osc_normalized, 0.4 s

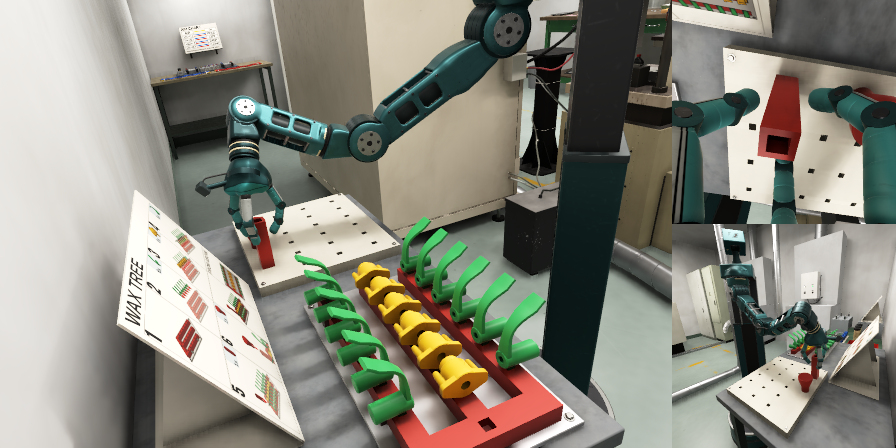R 498 372 957, -3 6 -100, 42 -91 -7, 48, tips 0 -32 153, 28 16 153, -28 16 152. Base. Camera -58 1035 1369, 43 -78 -44, -90 -43 -13

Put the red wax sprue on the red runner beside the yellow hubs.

[-0.006, -0.004, -0.120, 0.012, -0.033, 0.131, 0.35, 0.000, 0.000, 0.000, 0.000, 0.000, 0.000, 0.000, 0.000, 0.000, 0.000, 0.000, 0.000]
